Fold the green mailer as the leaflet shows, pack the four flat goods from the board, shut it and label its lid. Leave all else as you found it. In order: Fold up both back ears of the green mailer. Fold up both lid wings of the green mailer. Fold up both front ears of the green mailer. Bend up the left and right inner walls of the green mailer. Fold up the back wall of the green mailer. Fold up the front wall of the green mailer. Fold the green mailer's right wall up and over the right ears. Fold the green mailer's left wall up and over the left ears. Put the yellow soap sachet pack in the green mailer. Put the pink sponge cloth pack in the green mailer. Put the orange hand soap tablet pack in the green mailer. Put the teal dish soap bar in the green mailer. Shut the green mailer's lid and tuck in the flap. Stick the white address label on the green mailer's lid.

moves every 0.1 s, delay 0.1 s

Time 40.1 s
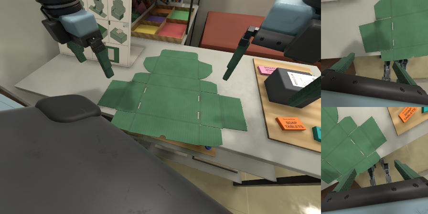C556 R550544290500600500582500442110e600512236 L456553320500600500582500442110e381504302 E535555

hold
R500497500e500504503 L500497500e500494498
R500489500e498507507 L500490500e500483494
R500481499e496504508 L500482499e500474492
R500478499e495499507 L500478499e501470492
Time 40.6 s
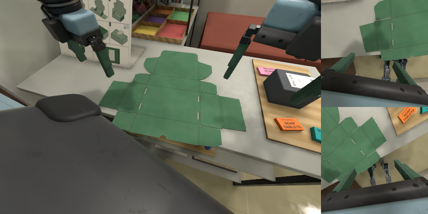C556 R551543291500600500582500442110e600517239 L457552320500600500582500442110e382501301 E535555

R500480500e495495505 L500479500e501471493
R500487501e496495503 L500485501e501476496
Re498499502 Le501486498
hold
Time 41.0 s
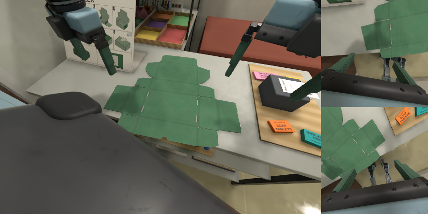C556 R552544293500600500582500442110e600522242 L458552322500600500582500442110e384500300 E535555

hold
hold
R500499500
hold
hold
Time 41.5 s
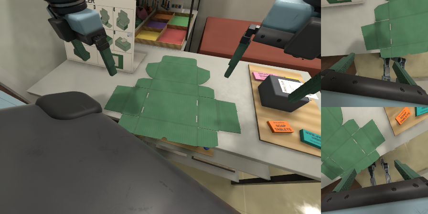C556 R552544293500600500582500442110e600523242 L458553322500600500582500442110e384498300 E535555

R499500500500500502500
R497501500500501503500
R495502500500502505500e503499497
R493502500500502507500e505499495
R492501500500503509500e506500494
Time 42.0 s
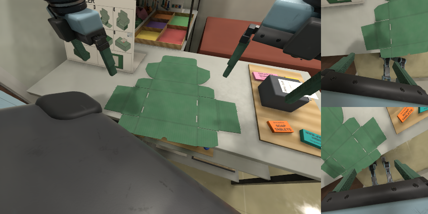C556 R550544293495600500581504441110e600523242 L458553322500600500582500442110e384498300 E535555

R491501500500504510500e506503495
R489500500500505512500e507504494
R487499499499505514500e508501492
R486498499498506516500e509503491
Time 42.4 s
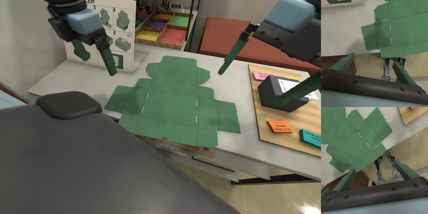C556 R546545293478597501575517436110e604524239 L458553322500600500582500442110e384499300 E535555

R485495500499508518500e510504490
R484493501498509519500e511504488
R484489501497510521500e511502487
R484485502496512522500e511503487
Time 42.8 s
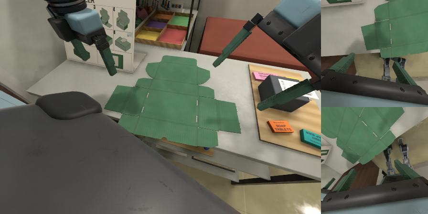C556 R540543293456590502562532428110e607525235 L458553322500600500582500442110e384498300 E535555

R484482503495513524500e511506488
R481478505494514525500e509505490
R477475506491514526500e507503493
R473472507488514527500e503502497
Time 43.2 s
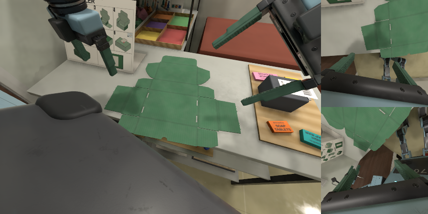C556 R531534295425566508529543415110e611527230 L458553322500600500582500442110e384499300 E535555

R472468509485514527500e502501499
R474465511483515528500e501500500
R479465514480516529500e501501500
R485465517478516529500e501501500
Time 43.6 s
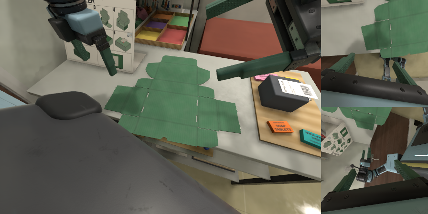C556 R521522298409538514498530405110e612526230 L458553322500600500582500442110e384498300 E535555

R490466521476516529500e501501501
R496468525474516530500e500501501
R502472528473517531500e501501500
R508478532471517530500e501501500
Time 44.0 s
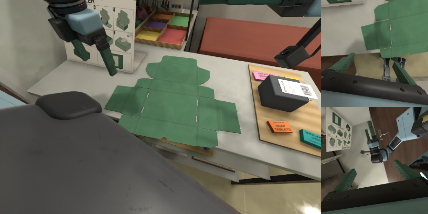C556 R516507307405504530470487406110e611526230 L458553322500600500582500442110e384498300 E535555

R515485535470517530500e500501500 Le500500499
R519492536469517530500
R523501536468518529500
R527509536467519529500
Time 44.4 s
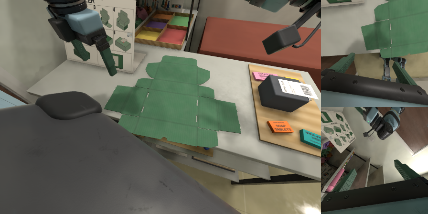C556 R522500322419483556467434433110e611526230 L458553322500600500582500442110e384498300 E535555

R531514535467519530500
R534518532466519531500
R535522528465520532500e498495501
R536527522465521532500e498495501
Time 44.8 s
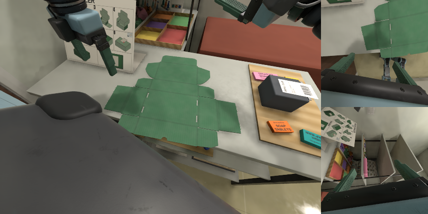C556 R535505337446488584494402482110e611525230 L458553322500600500582500442110e384498300 E535555

R534532515466522531500e498492500
R532535508468522529500e497491501
R529537501469522527500e497489500
R527536494470522525500e497489500
